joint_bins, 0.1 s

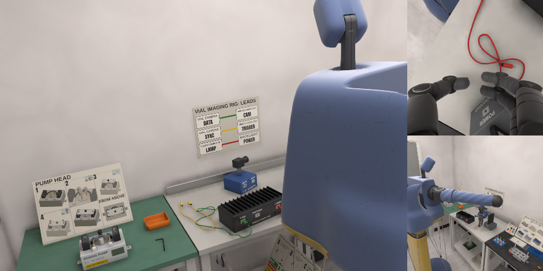R joints 95 70 -119 122 -68 -12 118, 542 -448 60, 0 0 -100, 93 38 0, 20, tips 0 -22 159, 15 20 160, -15 21 160. Torso joints 827. Base. Camera -505 833 860, 81 -52 -29, -56 -82 -11

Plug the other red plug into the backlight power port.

128 128 128 128 128 128 127 32 128 130 128 128 126 128 128 126 128 128 128 128 128
